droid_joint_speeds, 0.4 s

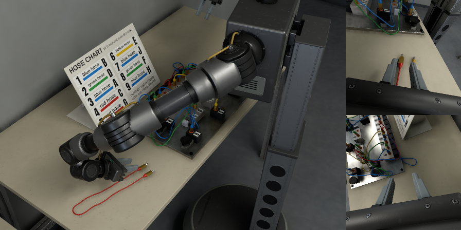R joints 105 92 -109 116 -60 22 -130, 384 -440 244, 20 54 -82, 94 -35 0, 40. L joints 66 47 -111 59 -72 61 152, 380 367 57, -43 -75 -50, -87 49 0, 28. Torso joints 872. Base. Camera -114 1291 1232, 26 -70 -67, -93 -36 1

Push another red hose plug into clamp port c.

[0.00, 0.00, 0.00, 0.00, 0.00, 0.00, 0.00, 0.63, -0.24, 0.01, 0.29, 0.14, 0.13, -0.24, 0.19, 0.74, 0.000, 0.000, 0.000, 0.000]
